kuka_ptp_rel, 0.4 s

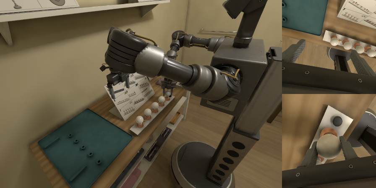R joints 97 4 -115 111 -65 -2 70, 418 -50 81, -1 0 -100, -82 -57 0, 51. L joints 128 41 -120 98 -83 27 141, 521 360 323, 0 0 -100, 0 -100 0, 110. Torso joints 751. Base. Camera 65 755 722, 50 -63 -59, -81 -58 -7

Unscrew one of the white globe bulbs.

R: PTP_REL {A1 1.09, A2 -0.34, A3 -0.78, A4 0.48, A5 0.92, A6 0.50, A7 -15.17}
R: GRIP(47.0)
L: PTP_REL {A1 0.26, A2 -0.12, A3 0.05, A4 -0.05, A5 -0.21, A6 0.23, A7 -0.02}
SET_torso({t1 -2.2})
